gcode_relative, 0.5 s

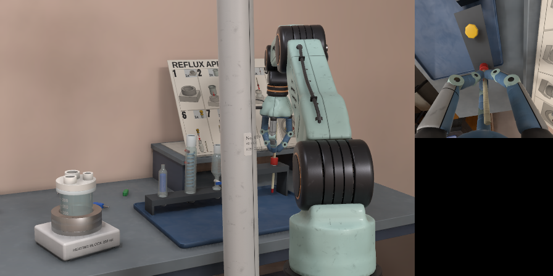R 578 -295 1028, 0 0 -100, 71 -70 0, 1, tips 0 -7 146, 8 4 146, -9 5 146. Base. Camera -776 640 1403, 86 -46 -21, -46 -89 3

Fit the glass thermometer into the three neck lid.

G91 G1 X-1.0 Y0.1 Z3.4 A0.0 B0.0 C0.0 S0.0
M100 (index) 0.3 0.3 0.9
